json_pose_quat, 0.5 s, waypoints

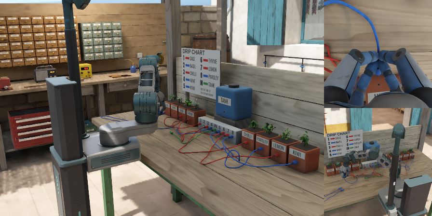R 523 440 906, 16 16 -97, 61 76 23, 3, tips 0 -11 159, 13 0 159, 0 12 156, -12 0 156. Base. Camera -435 -1427 1466, 45 86 -24, 88 -48 -3
{"arm": {"position": [0.523, 0.440, 0.906], "rotation": [0.049, 0.334, 0.936, 0.105], "gripper": 0.003, "thumb": [0.000, -0.011, 0.159], "index": [0.013, 0.000, 0.159], "middle": [0.000, 0.012, 0.156], "ring": [-0.012, 0.000, 0.156]}, "base": [0.000, 0.000, 0.000]}

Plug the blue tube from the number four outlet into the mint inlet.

{"arm": {"position": [0.585, 0.459, 0.887], "rotation": [0.043, 0.379, 0.917, 0.114], "gripper": 0.000, "thumb": [0.000, -0.003, 0.155], "index": [0.003, 0.000, 0.154], "middle": [0.000, 0.010, 0.155], "ring": [-0.009, 0.000, 0.154]}}
